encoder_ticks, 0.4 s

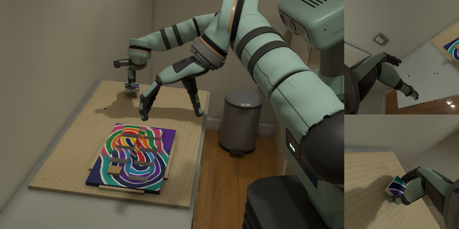R joints 103 99 -113 84 -133 83 -103, 468 -646 908, 0 0 -100, 4 -100 0, 43, tips 13 13 105, 16 69 105, 3 69 105. L joints 131 69 -69 112 135 -117 113, 448 118 1196, 0 0 -100, -100 0 0, 81, tips 13 10 103, 18 -89 104, 3 -90 105. Torso joints 184. Base. Camera 571 834 1565, -15 -88 -46, -99 14 6
3215,3173,758,3002,539,2989,873,43,13,13,105,16,69,105,3,69,105,3537,2832,1259,3328,3580,722,3332,81,13,10,103,18,-89,104,3,-90,105,184,0,0,2048

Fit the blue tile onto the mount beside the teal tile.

3221,3175,760,3002,536,2999,864,30,13,22,103,18,61,104,4,64,104,3537,2832,1259,3328,3580,722,3332,81,13,10,103,18,-89,104,3,-90,105,184,0,0,2048
